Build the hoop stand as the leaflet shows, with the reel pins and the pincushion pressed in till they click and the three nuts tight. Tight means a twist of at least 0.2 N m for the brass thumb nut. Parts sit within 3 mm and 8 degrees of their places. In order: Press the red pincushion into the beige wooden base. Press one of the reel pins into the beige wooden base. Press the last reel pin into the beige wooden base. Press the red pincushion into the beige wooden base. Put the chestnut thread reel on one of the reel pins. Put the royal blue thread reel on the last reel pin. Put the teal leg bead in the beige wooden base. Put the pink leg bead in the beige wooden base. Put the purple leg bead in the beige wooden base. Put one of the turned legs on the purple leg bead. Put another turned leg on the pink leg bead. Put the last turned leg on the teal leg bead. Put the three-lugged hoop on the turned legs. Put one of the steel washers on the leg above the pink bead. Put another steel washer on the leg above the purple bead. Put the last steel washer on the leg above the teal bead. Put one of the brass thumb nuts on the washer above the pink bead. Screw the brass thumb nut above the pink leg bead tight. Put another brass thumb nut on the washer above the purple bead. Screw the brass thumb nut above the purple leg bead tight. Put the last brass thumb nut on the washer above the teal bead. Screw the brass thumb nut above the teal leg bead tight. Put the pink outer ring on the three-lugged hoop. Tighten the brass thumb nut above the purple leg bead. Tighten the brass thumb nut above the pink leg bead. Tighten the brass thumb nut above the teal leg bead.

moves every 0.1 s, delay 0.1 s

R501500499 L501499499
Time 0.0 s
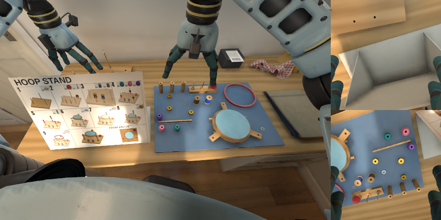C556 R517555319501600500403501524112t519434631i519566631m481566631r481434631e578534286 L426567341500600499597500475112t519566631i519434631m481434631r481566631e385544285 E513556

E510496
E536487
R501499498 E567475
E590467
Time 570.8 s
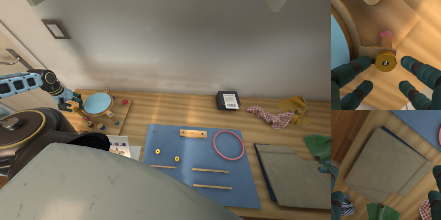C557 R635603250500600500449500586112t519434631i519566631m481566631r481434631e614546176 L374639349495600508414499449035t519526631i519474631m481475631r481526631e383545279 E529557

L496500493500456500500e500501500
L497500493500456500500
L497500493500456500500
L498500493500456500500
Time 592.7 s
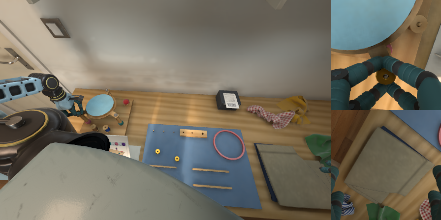C557 R635602250500600500449500586112t519434631i519566631m481566631r481434631e614546176 L383639336499600499507499400000t519501629i519491629m481497631r481505630e382542273 E529557

L499500499500501500500m500509496
L500500499500505500500t500496498i500507497m500510495r500489495
L500500499500509500500t500495497i500508496m500512493r500488494
Lt500494497i500510495m500513492r500486493
L499500499500504499500t500496498i500508497m500511494r500488494
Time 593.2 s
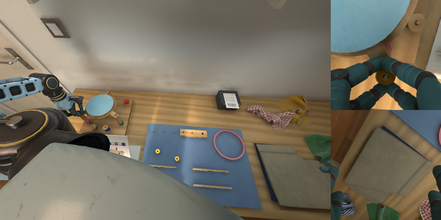C557 R635602250500600500449500586112t519434631i519566631m481566631r481434631e614546176 L383639336498600499500499400000t519500629i519492629m481498630r481505630e382542273 E529557

Lt500499500i500503499m500507497r500493497
Lt500500501i500502500m500505498r500494498
hold
Lm500506497
Lr500493497
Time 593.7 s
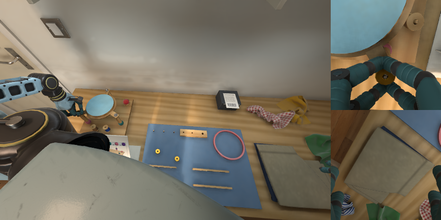C557 R635602250500600500449500586112t519434631i519566631m481566631r481434631e614546176 L383639336499600499498499400000t519500629i519493629m481497631r481506631e382542273 E529557

Lt500499499i500502499m500507497r500492497
Lm500506497r500493497
L500500499500502500500t500497498i500505498m500509495r500490495
L500500499500506500500t500494497i500510495m500514492r500484492
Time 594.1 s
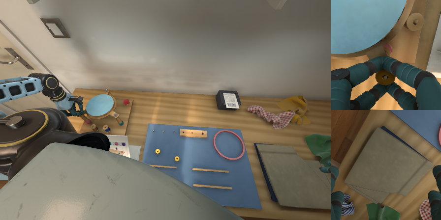C557 R635602250500600500449500586112t519434631i519566631m481566631r481434631e614546176 L383639336499600499498499400000t519500629i519494629m481497630r481506631e382542273 E529557

L500501499500509500500m500515492r500484492
Lt500493496i500512494m500516491r500483491
Lt500491495i500516492m500521488r500480488
Lt500488493i500520489m500524485r500476485
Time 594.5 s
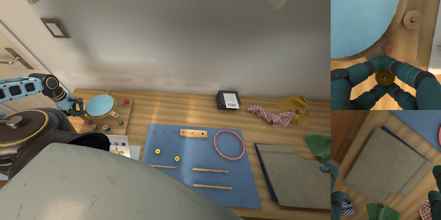C557 R635602250500600500449500586112t519434631i519566631m481566631r481434631e614546176 L383639336499600499490499401000t519500629i519492629m481498630r481505631e382542273 E529557

hold
hold
L499500499500506500500m500523486
L499499499500511500500
L499499499501510500500
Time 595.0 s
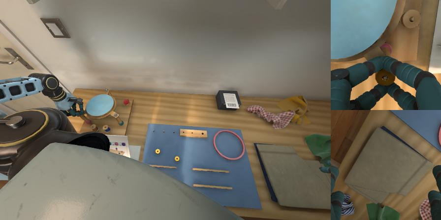C557 R635602250500600500449500586112t519434631i519566631m481566631r481434631e614546176 L383639336499600499486499401000t519500629i519493629m481498630r481505631e382542273 E529557

Lm500521486
Li500521488m500523484r500475484
Lt499486491i500524486m500526482r500472482
Lt499484489i500527483m500528479r500469478
L500500499500501500500t499483489i500528482m500529478r500468477
L500500499500506500500
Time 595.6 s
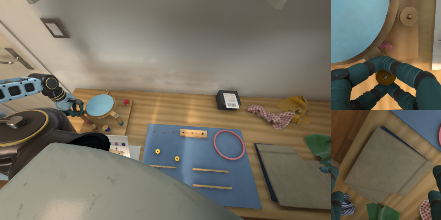C557 R635602250500600500449500586112t519434631i519566631m481566631r481434631e614546176 L383639336499600500479500402000t519499628i519493629m481499630r481505631e382542272 E529557

L499500498500511500500
L499499498500509500500t500488493i500521488m500522485r500475484
L499499499500505500500t500490494i500519489m500521486r500476485
Lt500488493i500522487m500524484r500473483
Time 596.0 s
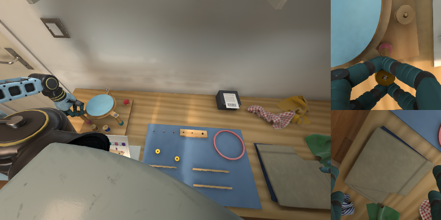C557 R635602250500600500449500586112t519434631i519566631m481566631r481434631e614546176 L383639336499600500470500405000t519499628i519492629m481499630r481505631e382542272 E529557

Lt500485491i500525484m500527481r500470480
Lt499483489i500528482m500529478r500468477
L500500499500501500500
L499500499500506500500
L499499499500510500500t500484489
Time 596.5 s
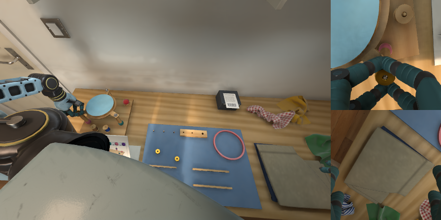C557 R635602250500600500449500586112t519434631i519566631m481566631r481434631e614546176 L383639336499600500469500405000t519499628i519493629m481499630r481505631e382542273 E529557

L499499500500509500500t500489493i500521488m500522485r500475484e499504498
Lt500488493i500522487m500524484r500473483e499504498
Re500498500 Lt499489493i500521488m500522485r500475484
Lt499489494i500520489m500521486r500476485e500499499
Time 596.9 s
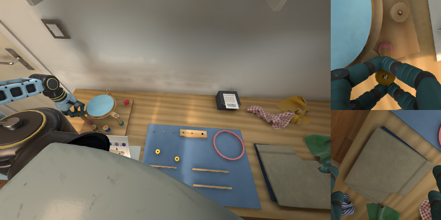C557 R635603250500600500449500586112t519434631i519566631m481566631r481434631e614546176 L383640336499600500460499409000t519499628i519492629m481499630r481505631e382544272 E529557

Lt499487493i500523487m500524484r500473483
Lt500485491i500525484m500526481r500470480
L499500499t500483489i500528482m500529478r500468477
hold
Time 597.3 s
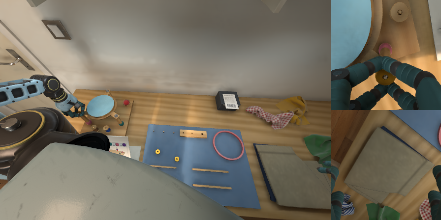C557 R635604250500600500449500586112t519434631i519566631m481566631r481434631e614546176 L383640336499600500459500409000t519499629i519492629m481499630r481505631e382544272 E529557

hold
L499501499t499484489
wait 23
L499502499
L499504499
hold
Lt500488493i500528483m500525482r500468479
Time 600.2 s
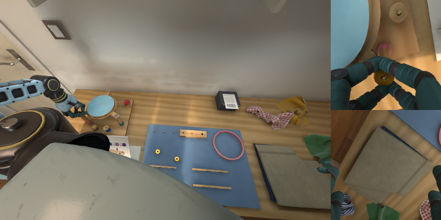C557 R635604250500600500449500586112t519434631i519566631m481566631r481434631e614546176 L383641336499600500459500409000t519495625i519490630m481502628r481508632e381544273 E529557

Lt500490495i500531480m500522483r500463475
Lt500492497i500528483m500518488r500465478
Lt500494497i500525485m500515490r500467480
Lt500492496i500527484m500516489r500467479
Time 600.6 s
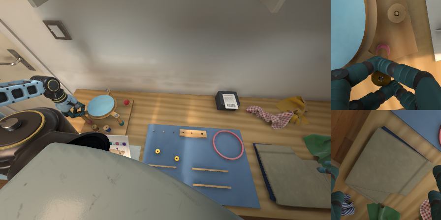C557 R635604250500600501449500586112t519434631i519566631m481566631r481434631e614546177 L383641336499600500459499409000t518494625i519490631m481506626r481511633e381544273 E529557

L499503505t500495498i500522488m500512492r500470483
L500500504t500496499i500520490m500510494r500472486
L498502501t500498500i500517492m500508496r500476488
L499502501t500503502i500511495m500499500r500485493
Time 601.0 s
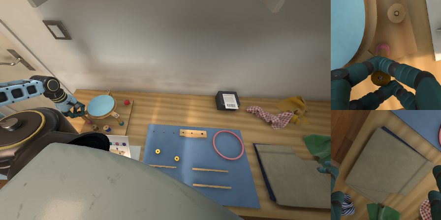C557 R635604250500600501449500586112t519434631i519566631m481566631r481434631e614546177 L382641336499600500459499409000t519496626i519490631m481505626r481511633e381544273 E529557

Lt500509504i500504500m500491504r500496498
Lt500510504i500501501m500489504r500499499
Li500499501
Lt500505500i500495500m500490502r500501498
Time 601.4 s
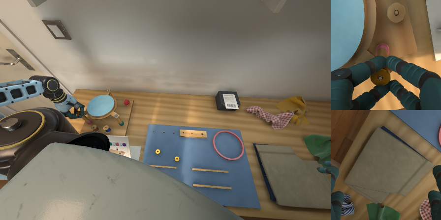C557 R635604250500600500449500586112t519434631i519566631m481566631r481434631e614546176 L383641336499600500459500409000t519508631i519493631m481496630r481511632e382544272 E529557

Lt500511500i500488500m500486501r500509499
Lm500487500
Lm500491500
Li500494501
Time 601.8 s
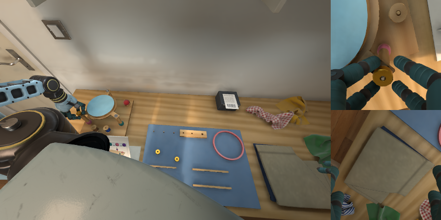C557 R635604250500600500449500586112t519434631i519566631m481566631r481434631e614546176 L383641336499600500459500409018t519518631i519484630m481483631r481517631e382544272 E529557

Li500497501
hold
hold
L498501501
L498500502
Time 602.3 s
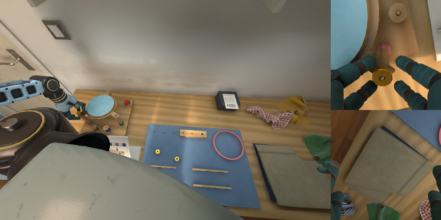C557 R635604250500600500449500586112t519434631i519566631m481566631r481434631e614546176 L383641336499600500459500409023t519519632i519480631m481481631r481519631e382544272 E529557

L496501503500499502500i500501500
L496501503t500505500i500495500m500494500r500506500
L496501502501498502500t500506500i500493500
L497501501i500491501
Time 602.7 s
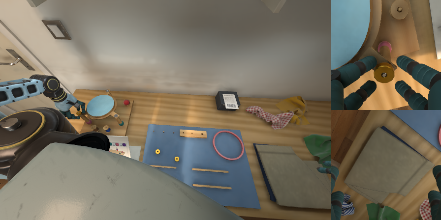C557 R635604250500600500449500586112t519434631i519566631m481566631r481434631e614546176 L382641337498600500460499408026t519522632i519480630m481478631r481522631e382544273 E529557

L496500501501498502500i500495501
L495500501501498503500
L493500501501497504500
L493500501501497504500i500501500
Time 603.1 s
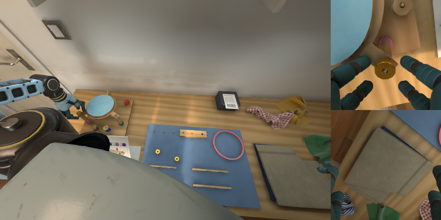C557 R635604250500600500449500586112t519434631i519566631m481566631r481434631e614546176 L380640338495600502463500407035t519525632i519474631m481475631r481525631e382544273 E529557

L493500501501497504500i500501500
L495501501
L497500501
L499499500500499501500
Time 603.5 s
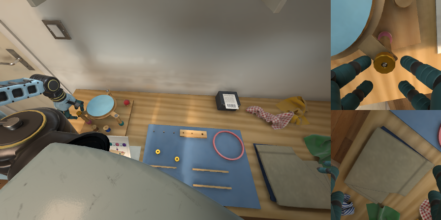C557 R635603250500600500449500586112t519434631i519566631m481566631r481434631e614546176 L379641338492600503465499406035t519525632i519474631m481475631r481525631e382544273 E529557

hold
hold
hold
L501500500t500498500i500501500m500501500r500498500
L501499501t500495499i500506499m500506499r500493499
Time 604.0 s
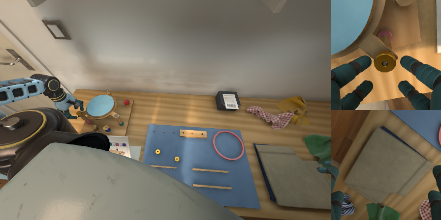C557 R635604250500600500449500586112t519434631i519566631m481566631r481434631e614546176 L378640338491600502466499406035t519525632i519474631m481475631r481525631e382544273 E529557

Lt500494500i500504500m500505500r500495500
Lt500494500i500504500m500505500r500495500
Lt500495500i500504500m500504500r500495500
Lt500500499i500504500m500505500r500495500
